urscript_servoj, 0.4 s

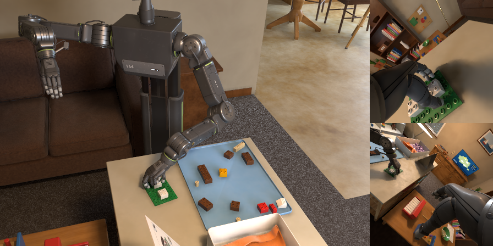R joints 116 75 -99 126 -84 64 -164, 440 -227 358, 0 0 -100, 80 60 0, 81, tips 13 -10 103, 18 89 104, 3 90 105, -11 90 102, -24 88 86. L joints 16 32 -25 97 53 -63 -28, 492 168 22, -1 -2 -100, -64 77 -1, 51, tips 12 -6 105, 20 -70 105, 5 -69 105, -8 -33 55, -18 -32 49. Torso joints 770. Base. Camera 1500 554 1054, -80 -21 -57, -26 96 1
servoj([2.0329, 1.3109, -1.7228, 2.1924, -1.4690, 1.1110, -2.8691]) # right
rq_move(0) # right
set_thumb([0.013, -0.010, 0.103]) # right
set_index([0.018, 0.089, 0.104]) # right
set_middle([0.003, 0.090, 0.105]) # right
set_ring([-0.011, 0.090, 0.102]) # right
set_little([-0.024, 0.088, 0.086]) # right
servoj([0.2751, 0.5624, -0.4417, 1.6898, 0.9291, -1.1073, -0.4841]) # left
rq_move(94) # left
set_thumb([0.012, -0.006, 0.105]) # left
set_index([0.020, -0.070, 0.105]) # left
set_middle([0.005, -0.069, 0.105]) # left
set_ring([-0.008, -0.033, 0.055]) # left
set_little([-0.018, -0.032, 0.049]) # left
set_torso([0.770])
set_base([0.000, 0.000, 0.0000])

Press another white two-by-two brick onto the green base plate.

servoj([2.0329, 1.3093, -1.7227, 2.1905, -1.4683, 1.1112, -2.8696]) # right
set_middle([0.003, 0.089, 0.105]) # right
servoj([0.2742, 0.5726, -0.4345, 1.7129, 0.9361, -1.1208, -0.4722]) # left
rq_move(139) # left
set_thumb([0.014, -0.018, 0.104]) # left
set_index([0.019, -0.061, 0.105]) # left
set_middle([0.005, -0.061, 0.104]) # left
set_ring([-0.008, -0.034, 0.055]) # left
set_little([-0.018, -0.033, 0.049]) # left
set_base([0.000, 0.000, -0.0003])
